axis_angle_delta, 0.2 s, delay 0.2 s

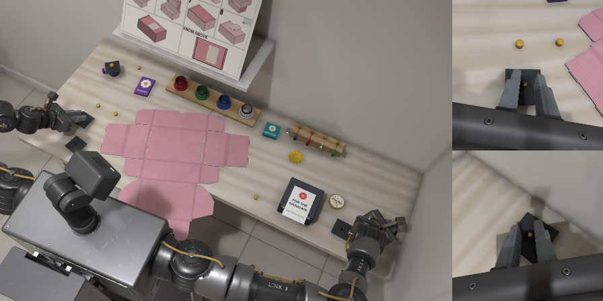R 497 -776 813, 54 -51 -67, -69 -72 0, 19. L 476 389 823, 70 -32 -64, -41 -91 0, 20. Camera -146 -412 2138, 46 16 -87, 38 -93 3

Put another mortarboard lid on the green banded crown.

right position: -0.1 0.0 -0.7; rotation: -0.84 -0.41 -0.36 0.1
left position: 0.0 0.0 -1.1; rotation: -0.10 -0.96 0.24 0.1
